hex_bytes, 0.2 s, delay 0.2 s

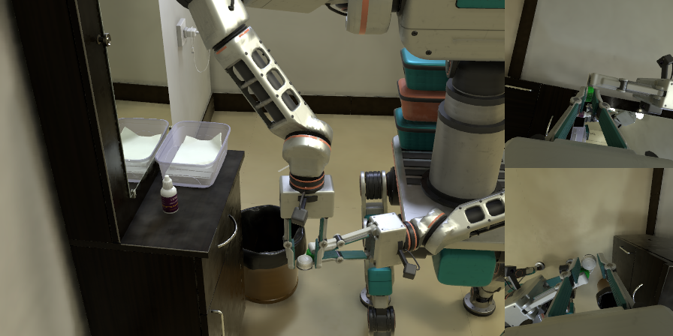R 81 824 955, 0 100 0, -100 0 0, 40. L 110 840 990, -97 0 -23, 0 -100 0, 14. Camera 864, -2 54 84, 100 3 0

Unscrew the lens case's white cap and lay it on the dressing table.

7FA8157FF8007FDBEDB91800800800800800800FFF
